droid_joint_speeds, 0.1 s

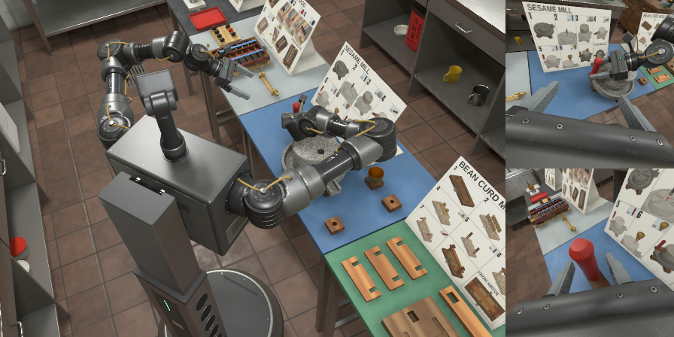R joints 93 31 -108 117 -28 -47 -58, 605 -64 174, 73 43 -54, 51 -86 0, 58. L joints 94 48 -80 119 -45 0 -80, 546 100 300, 35 -74 -57, -90 -43 0, 110. Torso joints 732. Base. Camera -490 -655 1370, 51 38 -77, 52 -85 -8

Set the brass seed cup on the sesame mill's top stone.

[0.19, 0.19, 0.03, 0.43, -0.31, -0.11, 0.33, 0.36, 0.01, 0.00, 0.00, 0.02, -0.01, -0.01, 0.02, 0.00, 0.000, 0.000, 0.000, 0.00]
